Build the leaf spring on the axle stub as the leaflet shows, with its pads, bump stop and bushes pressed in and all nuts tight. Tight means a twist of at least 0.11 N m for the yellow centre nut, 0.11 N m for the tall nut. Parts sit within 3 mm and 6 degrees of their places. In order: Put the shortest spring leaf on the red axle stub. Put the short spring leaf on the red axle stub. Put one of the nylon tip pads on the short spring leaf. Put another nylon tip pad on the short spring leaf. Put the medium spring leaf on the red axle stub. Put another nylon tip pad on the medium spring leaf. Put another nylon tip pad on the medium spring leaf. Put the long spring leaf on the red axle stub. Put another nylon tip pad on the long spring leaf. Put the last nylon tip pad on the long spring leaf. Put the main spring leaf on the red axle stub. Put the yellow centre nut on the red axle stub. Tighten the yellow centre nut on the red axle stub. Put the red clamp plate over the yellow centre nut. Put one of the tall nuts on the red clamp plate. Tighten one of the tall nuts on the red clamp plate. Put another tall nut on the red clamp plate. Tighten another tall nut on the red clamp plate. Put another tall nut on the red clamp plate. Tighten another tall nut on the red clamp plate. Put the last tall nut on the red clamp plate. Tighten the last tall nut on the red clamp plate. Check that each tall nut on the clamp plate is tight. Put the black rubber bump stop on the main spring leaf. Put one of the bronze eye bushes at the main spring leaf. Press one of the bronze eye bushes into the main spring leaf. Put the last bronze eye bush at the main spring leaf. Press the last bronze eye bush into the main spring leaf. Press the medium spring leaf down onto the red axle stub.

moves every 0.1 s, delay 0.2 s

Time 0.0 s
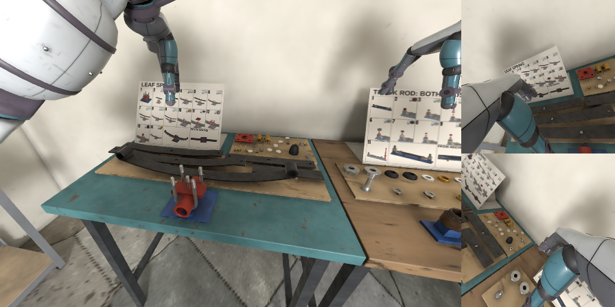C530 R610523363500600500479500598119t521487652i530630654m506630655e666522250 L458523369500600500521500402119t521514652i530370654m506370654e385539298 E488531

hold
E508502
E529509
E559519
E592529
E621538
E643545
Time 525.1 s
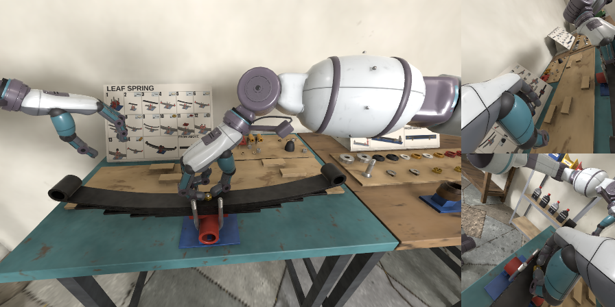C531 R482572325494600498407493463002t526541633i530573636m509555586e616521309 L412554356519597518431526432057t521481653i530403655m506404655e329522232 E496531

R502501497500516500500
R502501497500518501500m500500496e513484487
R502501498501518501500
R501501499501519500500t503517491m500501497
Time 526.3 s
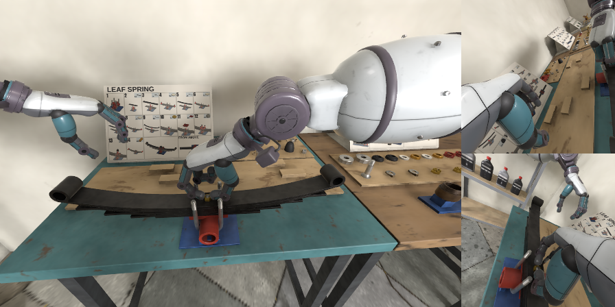C531 R482573325493600502405493530001t524542634i533571636m509556578e623505299 L412555356519596518431526432057t521481653i530403655m506404655e329522232 E496531

R499501498
Rt503509496i497489494
Rt500501500i500499500
Rt500499500i501500500
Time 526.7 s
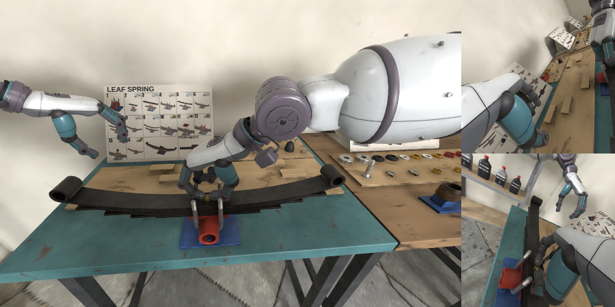C531 R482573325493600502405493530001t524542634i533571636m509556578e623504298 L412555356519597518431526432057t521481653i530403655m506404655e329522232 E496531

Ri501501500
Rt501498500i501502500
Rt500498500i500503500m500500501
Rt500496500i498505500m500499504
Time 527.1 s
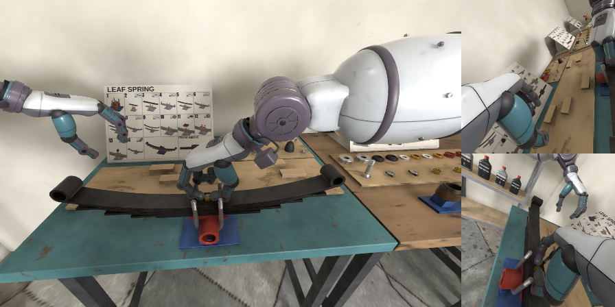C531 R482573325493600502405493530002t524541634i533572636m509556578e623504299 L412555356519597518431526432057t521481653i530403655m506404655e329522232 E496531

Rt500498500i498504500m500499506
Rt500500499i496503500m500499508
Rt500501500i496501500m500500508
R500500500500496500500m500500507
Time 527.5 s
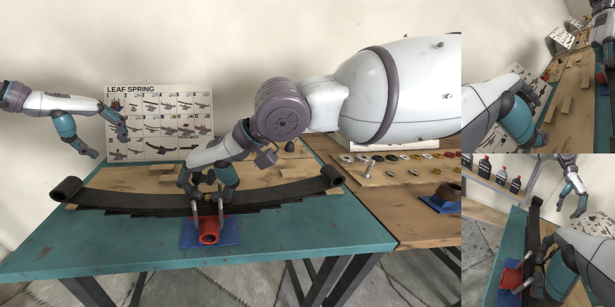C531 R482573325493600502405493530007t524538634i532577636m509555583e623504299 L412555356519597518431526432057t521481653i530403655m506404655e329522232 E496531

R500500501500489500500t500501500i498500499m500500505
R500500501500483500500i498500500
R500500501500481500500i498500500
R500500501500481500500i499500500
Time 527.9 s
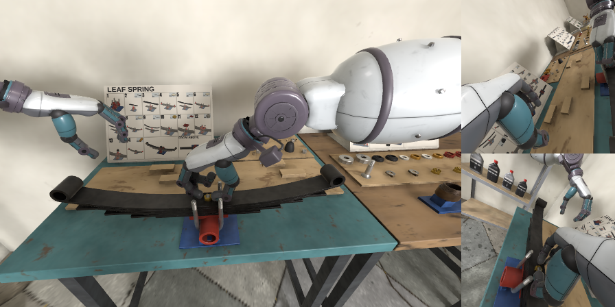C531 R482573325493600502402493520006t524539633i528577635m509554592e623506299 L412555356519596518431526432057t521481653i530403655m506404655e329522232 E496531

R499500500499481500500m500500501
R499500500499481500500e491516511
R499500500499481500500
R499500500500481500500
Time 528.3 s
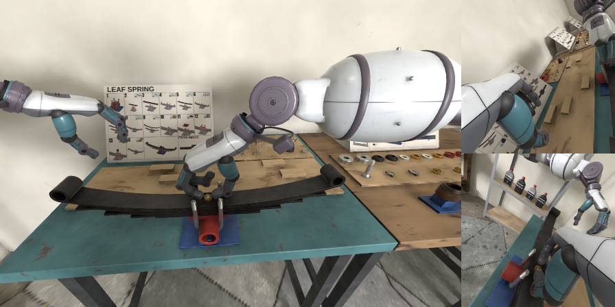C531 R482573325493600499401493492006t524539633i526577635m509554593e622515303 L412555356519597518431526432057t521481653i530403655m506404655e329522232 E496531

R499501500500481500500
R499500500500485500500
hold
R500500500
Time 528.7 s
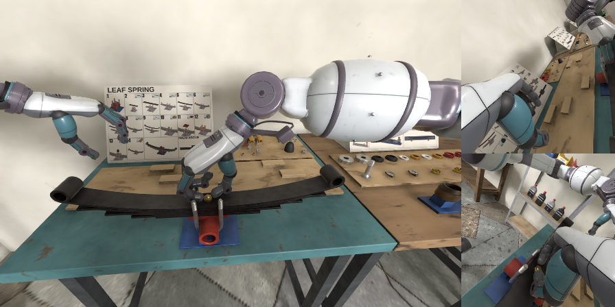C531 R482573325493600498407492465006t524539633i526577635m509554593e617522308 L412555356519597518431526432057t521481653i530403655m506404655e329522232 E496531

R500500500500500499500e498495500 Le500500499
hold
hold
hold
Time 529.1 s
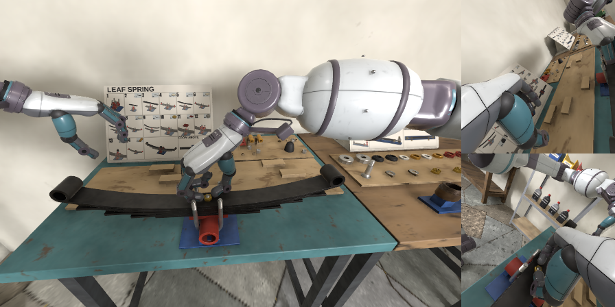C531 R482573325493600498408493462006t524539633i526577635m509554593e616522309 L412554356519597518431526432057t521481653i530403655m506404655e329521232 E496531

Ri500496500
Ri501495500
Ri501495500
Ri501495500
Rt500504499i500496498m500500499
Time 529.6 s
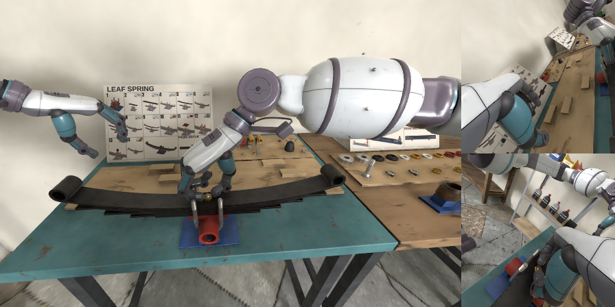C531 R482573325494600497408493462004t524539633i527574636m509554593e616521309 L412554356519596518431526432057t521481653i530403655m506404655e329521232 E496531

Rt501510496i501491495m500500496
Rt502516493i503486491
Rt502518492i503484490m500500496
Rm500500496
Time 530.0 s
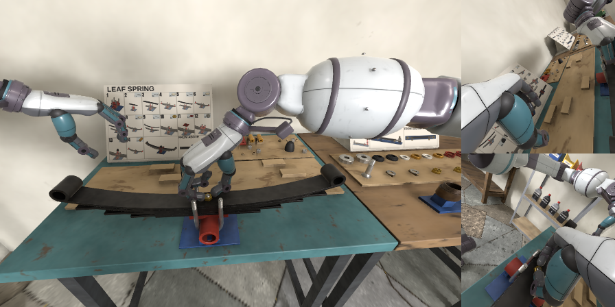C531 R482572325494600497408493462003t524540633i527573636m509554591e616521309 L412554356519596518431526432057t521481653i530403655m506404655e329521232 E496531

Rt502519491i504482489m500500496
R500501501500504500500t502517492i504483490m500500496
R501501501500511500500t501513494i503487492m500500496
R501501500500517500500t500510496i500490494m500500496
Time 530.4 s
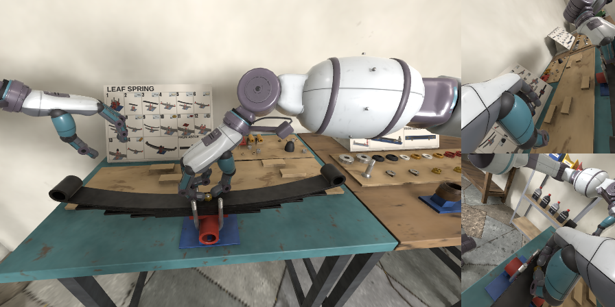C531 R482572325494600497407493463003t525540633i527573636m509554586e616521309 L412554356519596518431526432057t521481653i530403655m506404655e329521232 E496531

R502501499500519500500t501511495i497488494m500500496e514485487
R502501500500519501500t502513494i501486492m500500497
R501501500500519500500t502515493i503485491m500501497
R501501500500519500500t502517492i503483490e507480489
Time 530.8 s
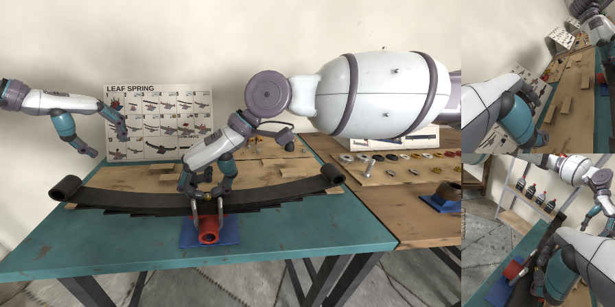C531 R482572325493600499401493486003t524541633i527573636m509554581e619516305 L412553356519596518431526432057t521481653i530403655m506404655e329521232 E496531

R501502500500519500500t502518491i503481489m500501499
R501502500500519500500
R501501500500519501500
R500501499500515501500
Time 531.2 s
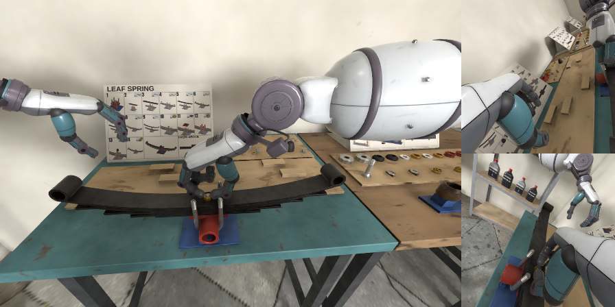C531 R482572325493600501401493514003t524541634i527573636m509555578e622509301 L412554356519596518431526432057t521481653i530403655m506404655e329521232 E496531

hold
hold
hold
Rt503514493i500485491
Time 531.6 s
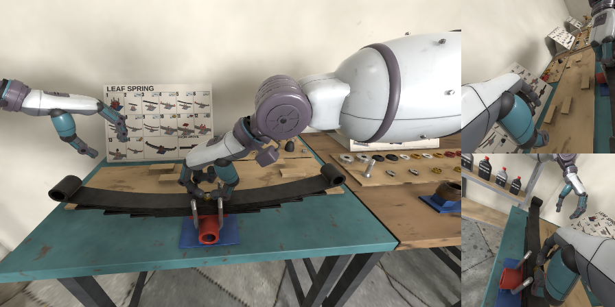C531 R482572325493600502405493530003t523541634i529573637m509556578e623504298 L412554356519597518431526432057t521481653i530403655m506404655e329521232 E496531

Rt501505498i500495498
Rt500499500i501500500
R500501500500501500500i503501500
Rt500499500i501501500
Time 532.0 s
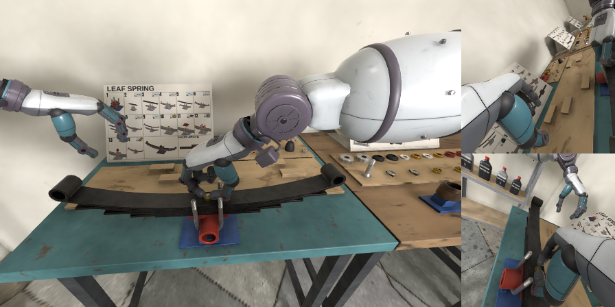C531 R482572325493600502405493530003t523540634i527573637m509556578e623504298 L412554356519596518431526432057t521481653i530403655m506404655e329521232 E496531

R500501500t500498500i500502500
Rt500496500i500503500
hold
Rt500499500i499503499m500499504
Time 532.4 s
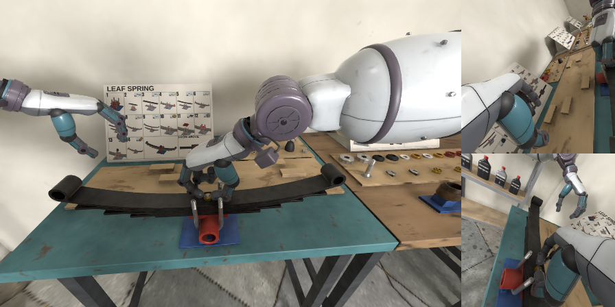C531 R482572325493600502405493531006t523538633i529575637m509556578e623504298 L412554356519597518431526432057t521481653i530403655m506404655e329521232 E496531

Rt501502500i498501499m500499507
R500500500500498500500m500500507
R500500500500492500500t501502500m500500508
R500500501500485500500i499500500m500500507
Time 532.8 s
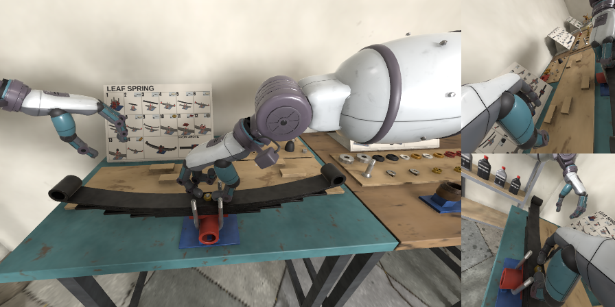C531 R482572325493600502405493530007t523538633i528577636m509554583e623504298 L412554356519597518431526432057t521481653i530403655m506404655e329521232 E496531

R500500501500482500500m500500506
R500501500500481500500
R499501500500481500500
R499500500499481500500e491516511
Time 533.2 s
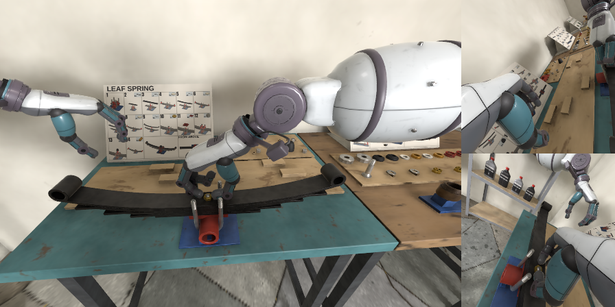C531 R482572325493600501401493510006t524539633i527577636m509555592e623509300 L412554356519597518431526432057t521481653i530403655m506404655e329521232 E496531

R499500501499481500500
R499500501500481500500
R499501500500481499500
R499500500500483499500e485509512
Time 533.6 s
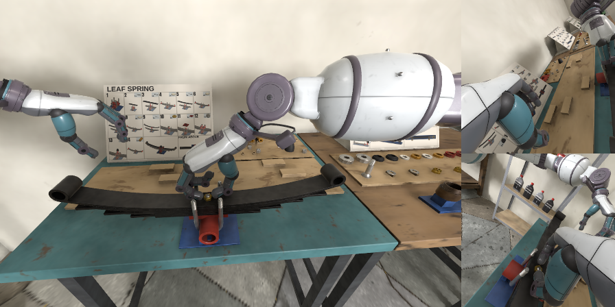C531 R482573325493600499402492482006t524539633i526577636m509555592e620517304 L412554356519597518431526432057t521481653i530403655m506404655e329521232 E496531

R498500500499489500500
hold
hold
hold
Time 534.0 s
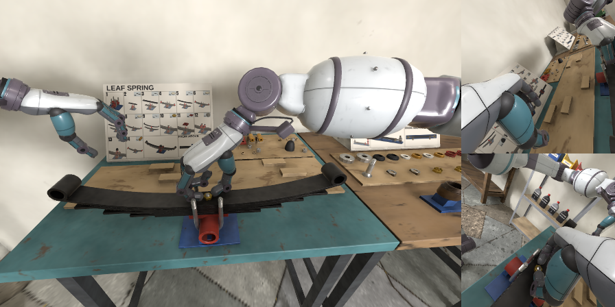C531 R482572324493600497408492462006t524539634i526577636m509555592e616521308 L412553356519597518431526432057t521481653i530403655m506404655e329521232 E496531

Ri500498500
Ri500494500
hold
Ri501494500
Rt500502499i500498499
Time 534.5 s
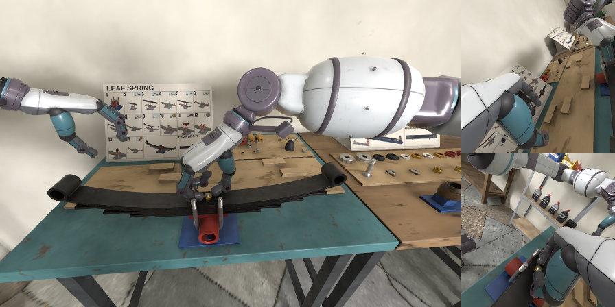C531 R482572324493600497408493462005t524539634i526575636m509555592e616521309 L412553356519597518431526432057t521481653i530403655m506404655e329521232 E496531

Rt501507497i502494496m500500498
Rt501512495i502490494m500499496
Rt500508497i501493496
Rt501509496i501492496m500500496
Rt501510496i502491496m500500496
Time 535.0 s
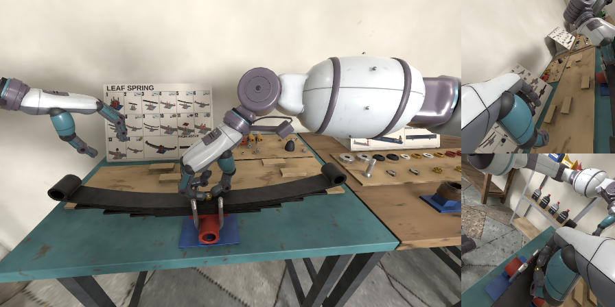C531 R482572324493600497408492463003t524540633i527572635m509555591e616521309 L412553356519597518431526432057t521481653i530403655m506404655e329521232 E496531

R500500500500501500500
R501500501500507500500t501511496i502490495m500500497
R501500501500514499500
R501500501500518499500t501512495i501489494m500501498e511483489
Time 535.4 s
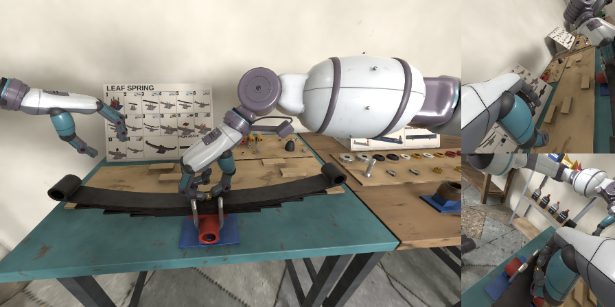C531 R482572324493600497407492463002t524540633i528572635m509554586e616521308 L412553356519597518431526432057t521481653i530403655m506404655e329521232 E496531

R501500501500519500500
R501500500501519501500t502513494i502488494m500500499
R502500500501519501500
R502500500500519500500t502514493i503487493m500500499e507478488
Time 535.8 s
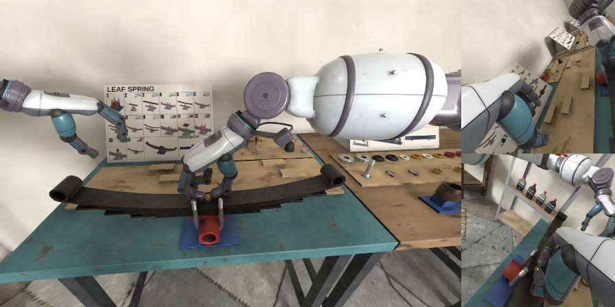C531 R482573325494600498401493486002t524540634i527572636m509555583e620516305 L412554356519596519431526432057t521481653i530403655m506404655e329521232 E496531

R501501500500520500500
R501501499500520500500i502486492m500500498
R501501499500518500500t502515492i501485492e502489494
R501501499500511500500
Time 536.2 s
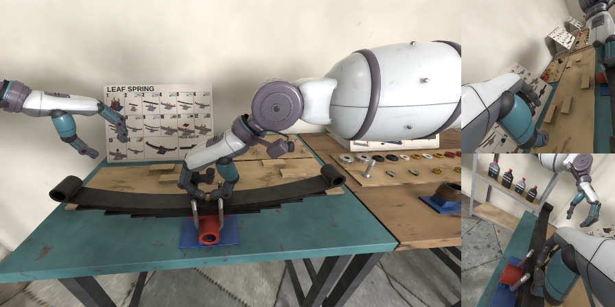C531 R482573325493600500401493514002t524541634i528572636m509555582e622508300 L412555356519596518431526432057t521481653i530403655m506404655e329521232 E496531

Rt503516492i503484491m500501499
hold
Rt503517491i503483490m500501499
Rt503513494i503487493
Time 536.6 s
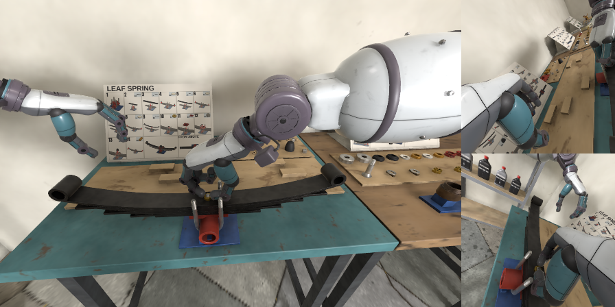C531 R482572325493600501405493530002t523541634i527572636m509555581e623504298 L412554356519596518431526432057t521481653i530403655m506404655e329521232 E496531

R500501499t501504498i499495498
Rt501499500i492502500m500499501
Rt501499500i496502500
Rt501498500
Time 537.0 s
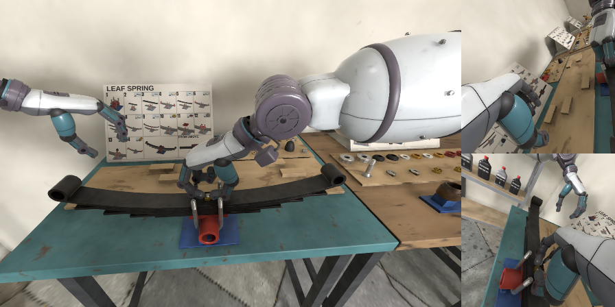C531 R482572325493600501405493530002t523541633i530571636m509556580e623504298 L412554356519597518431526432057t521481653i530403655m506404655e329521232 E496531

Ri499502500
Rt500496500i499504500
Rt500498500
Rt500499500i500503500m500500503
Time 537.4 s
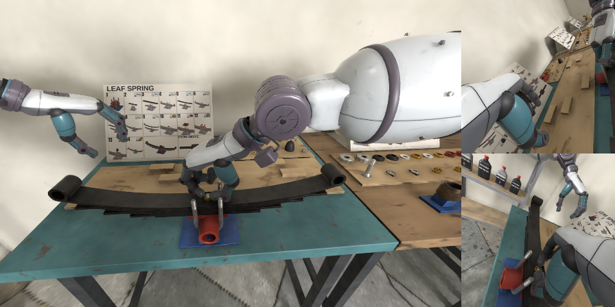C531 R482572325493600502405493530004t524539633i527573636m509555581e623504298 L412554356519597518431526432057t521481653i530403655m506404655e329521232 E496531

Rt500502500m500500507
R500500500500499500500i500500499m500500507
R500500500500492500500m499500507
R500500500500485500500m499500505
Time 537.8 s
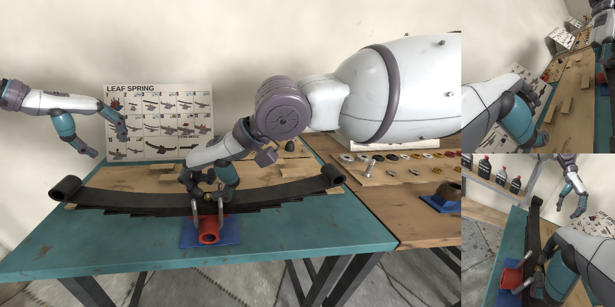C531 R482572325493600502405493530008t524538633i526577636m509555584e623504298 L412554356519597518431526432057t521481653i530403655m506404655e329521232 E496531

R500500500500482500500m500500504
R500501500500481500500
R500501500500481500500e495517509
R499501501499481500500m500500501
